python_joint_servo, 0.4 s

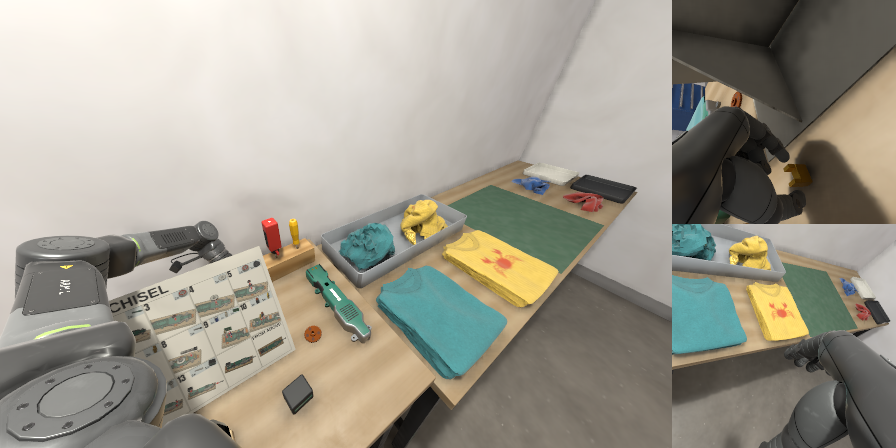R joints 87 78 -36 119 -82 101 -152, 331 -335 441, 0 0 -100, 97 26 0, 96, tips 15 -12 123, 21 106 124, 4 106 125, -13 107 122, -28 104 102. L joints 60 78 -90 64 136 -77 -151, 342 526 34, 32 -10 -94, 40 92 4, 19, tips 15 -23 125, 15 -71 126, 6 -43 74, -10 -40 66, -21 -39 60. Torso joints 390. Base. Head 29 35. Camera 67 43 639, 72 39 -58, 48 -88 0
right.servo_j([1.513, 1.353, -0.627, 2.083, -1.432, 1.771, -2.653])
right.gripper.move(0.096)
right.move_thumb(0.015, -0.012, 0.123)
right.move_index(0.021, 0.106, 0.124)
right.move_middle(0.004, 0.106, 0.125)
right.move_ring(-0.013, 0.107, 0.122)
right.move_little(-0.028, 0.104, 0.102)
left.servo_j([1.050, 1.369, -1.563, 1.119, 2.382, -1.344, -2.632])
left.gripper.move(0.019)
left.move_thumb(0.015, -0.023, 0.125)
left.move_index(0.015, -0.071, 0.126)
left.move_middle(0.006, -0.043, 0.074)
left.move_ring(-0.010, -0.040, 0.066)
left.move_little(-0.021, -0.039, 0.060)
torso.move(0.390)
base.move(0.000, 0.000, 0.000)
head.move(0.498, 0.619)

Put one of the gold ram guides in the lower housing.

left.servo_j([1.036, 1.360, -1.563, 1.107, 2.388, -1.335, -2.645])
left.gripper.move(0.017)
left.move_thumb(0.015, -0.026, 0.125)
left.move_index(0.015, -0.068, 0.126)
left.move_middle(0.006, -0.044, 0.074)
left.move_ring(-0.011, -0.040, 0.066)
left.move_little(-0.022, -0.039, 0.060)
